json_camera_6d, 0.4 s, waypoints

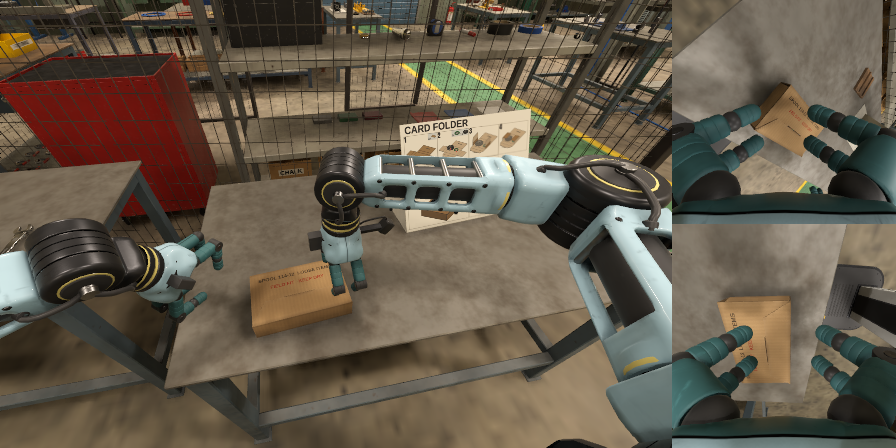R 8 96 524, 0 71 70, 25 68 -69, 59, tips 19 -38 120, 19 38 120, -19 38 120, -19 -37 120. L -236 97 494, 16 27 95, 40 -90 19, 41, tips 19 29 113, 19 -29 113, -19 -29 113, -19 29 113. Base. Camera 583, 0 -71 -70
{"right": {"position": [0.008, 0.096, 0.524], "rotation": [0.967, -0.180, 0.178, 0.253, 0.680, -0.688], "gripper": 0.059, "thumb": [0.019, -0.038, 0.120], "index": [0.019, 0.038, 0.120], "middle": [-0.019, 0.038, 0.120], "ring": [-0.019, -0.037, 0.120]}, "left": {"position": [-0.236, 0.097, 0.494], "rotation": [-0.903, -0.351, 0.248, 0.400, -0.897, 0.186], "gripper": 0.041, "thumb": [0.019, 0.029, 0.113], "index": [0.019, -0.029, 0.113], "middle": [-0.019, -0.029, 0.113], "ring": [-0.019, 0.029, 0.113]}, "base": [0.000, 0.000, 0.000]}

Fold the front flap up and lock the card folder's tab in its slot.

{"done": true}
